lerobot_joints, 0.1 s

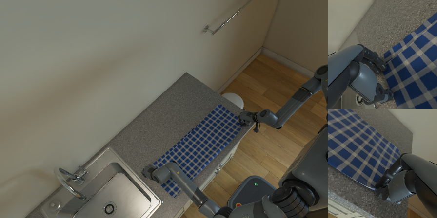R joints 55 71 -101 130 7 -61 106, 449 -151 930, 0 1 -100, 100 1 0, 0, tips 16 38 123, 24 49 124, 6 51 124, -13 47 121. L joints 21 42 -12 75 33 -60 4, 633 472 931, -9 16 -98, -100 -1 9, 45, tips 17 -15 123, 26 -76 125, 6 -78 125, -15 -78 121. Torso joints 781. Camera 250 567 2276, 42 -30 -86, -71 -70 -11
{"right_j1.pos": 55.0, "right_j2.pos": 70.7, "right_j3.pos": -101.3, "right_j4.pos": 129.7, "right_j5.pos": 6.8, "right_j6.pos": -60.8, "right_j7.pos": 105.5, "right_grip.pos": 0, "right_thumb_x.pos": 15.9, "right_thumb_y.pos": 37.6, "right_thumb_z.pos": 123.2, "right_index_x.pos": 23.6, "right_index_y.pos": 48.9, "right_index_z.pos": 124.4, "right_middle_x.pos": 5.6, "right_middle_y.pos": 50.5, "right_middle_z.pos": 124.0, "right_ring_x.pos": -12.6, "right_ring_y.pos": 47.4, "right_ring_z.pos": 120.5, "left_j1.pos": 21.4, "left_j2.pos": 42.0, "left_j3.pos": -11.7, "left_j4.pos": 74.8, "left_j5.pos": 32.7, "left_j6.pos": -60.4, "left_j7.pos": 4.3, "left_grip.pos": 47, "left_thumb_x.pos": 17.2, "left_thumb_y.pos": -15.2, "left_thumb_z.pos": 123.1, "left_index_x.pos": 26.2, "left_index_y.pos": -75.8, "left_index_z.pos": 124.8, "left_middle_x.pos": 5.6, "left_middle_y.pos": -78.0, "left_middle_z.pos": 124.5, "left_ring_x.pos": -15.4, "left_ring_y.pos": -78.4, "left_ring_z.pos": 121.4, "t1.pos": 781.1}

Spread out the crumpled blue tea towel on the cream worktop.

{"right_j1.pos": 55.1, "right_j2.pos": 70.5, "right_j3.pos": -101.2, "right_j4.pos": 129.6, "right_j5.pos": 7.1, "right_j6.pos": -60.9, "right_j7.pos": 105.4, "right_grip.pos": 0, "right_thumb_x.pos": 21.6, "right_thumb_y.pos": 70.2, "right_thumb_z.pos": 107.1, "right_index_x.pos": 21.7, "right_index_y.pos": 29.5, "right_index_z.pos": 114.6, "right_middle_x.pos": 5.6, "right_middle_y.pos": 42.3, "right_middle_z.pos": 119.3, "right_ring_x.pos": -12.1, "right_ring_y.pos": 47.3, "right_ring_z.pos": 120.5, "left_j1.pos": 22.2, "left_j2.pos": 41.6, "left_j3.pos": -12.2, "left_j4.pos": 73.3, "left_j5.pos": 32.8, "left_j6.pos": -60.1, "left_j7.pos": 4.1, "left_grip.pos": 50, "left_thumb_x.pos": 16.9, "left_thumb_y.pos": -15.2, "left_thumb_z.pos": 123.0, "left_index_x.pos": 27.2, "left_index_y.pos": -81.8, "left_index_z.pos": 124.8, "left_middle_x.pos": 5.6, "left_middle_y.pos": -78.3, "left_middle_z.pos": 124.5, "left_ring_x.pos": -15.0, "left_ring_y.pos": -78.6, "left_ring_z.pos": 121.4, "t1.pos": 780.8}
